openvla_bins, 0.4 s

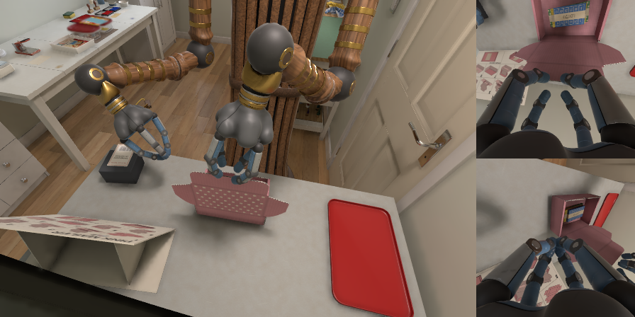R -246 -18 751, 55 71 43, 45 18 -88, 0, tips 0 -9 180, 8 1 179, -2 9 180, -10 -1 179. L -21 26 562, -27 77 58, 78 -18 60, 36, tips 0 27 179, 30 0 179, 0 -29 179, -30 0 179. Base. Camera 751, 3 -66 -75

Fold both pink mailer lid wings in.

128 128 128 128 128 128 0 128 128 128 128 128 128 128 128 128 128 128 128 128 128 128 128 128 128 26 128 123 128 123 128 128 128 134 128 133 128 128 128 128 128
